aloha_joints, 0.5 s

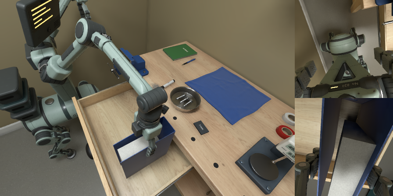R joints 141 27 100 67 29 82 95, 287 -730 917, -9 0 -100, 0 -100 0, 71. L joints 129 10 -68 87 -48 115 -85, 330 -45 1101, 0 0 -100, 0 -100 0, 116. Torso joints 205. Camera 172 -909 1425, 37 54 -76, 85 -53 4
[2.256, 0.174, -1.179, 1.523, -0.840, 2.011, -1.481, 1.00, 2.468, 0.480, 1.744, 1.163, 0.505, 1.429, 1.665, 0.61, 0.205]

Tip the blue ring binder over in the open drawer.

[2.256, 0.174, -1.179, 1.523, -0.840, 2.011, -1.481, 1.00, 2.466, 0.481, 1.745, 1.165, 0.507, 1.427, 1.664, 1.00, 0.205]
